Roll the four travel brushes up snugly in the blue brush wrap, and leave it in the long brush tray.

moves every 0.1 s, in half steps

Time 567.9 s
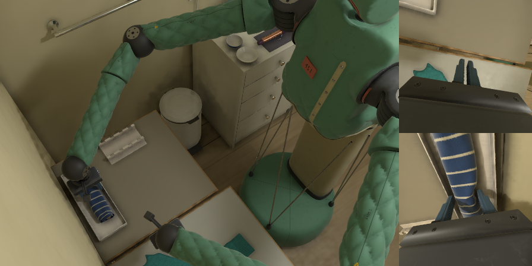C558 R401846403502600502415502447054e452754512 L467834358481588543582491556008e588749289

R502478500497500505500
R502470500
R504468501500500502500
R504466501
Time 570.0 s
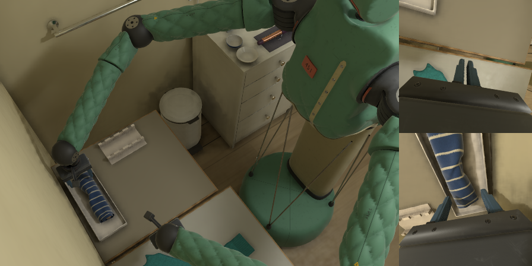C558 R390842414498600499415498447069e451750520 L467835358481588543582491556008e588749289

R497504505
hold
hold
R504496501
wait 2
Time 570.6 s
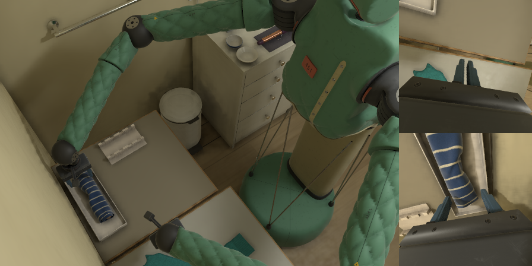C558 R390842415498600499415498447069e451750520 L467834359481588543582491556008e588749289

R504500501
R504502501
R506506501
R506506499
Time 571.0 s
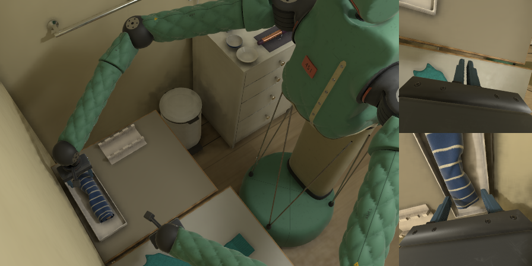C558 R390844415498600499415498447069e451751520 L467834359481588543582491556008e588749289

R506508501
R504506501
R502508500
R502506498
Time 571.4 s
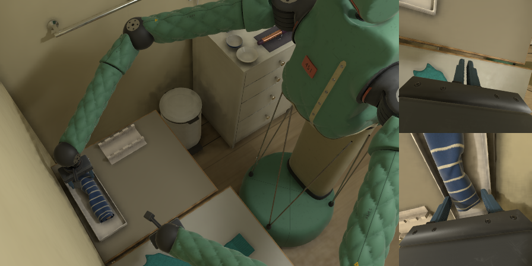C558 R391846415498600499415498447069e452752520 L467834359481588543582491556008e588749289

R502508498
R502508500
R504508501
R504508501
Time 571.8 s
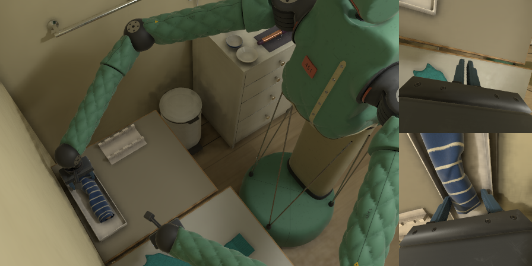C558 R391849415498600499415498447069e452753519 L467835359481588543582491556008e588749289

R502508500
R502506500
R502506498
R502504498
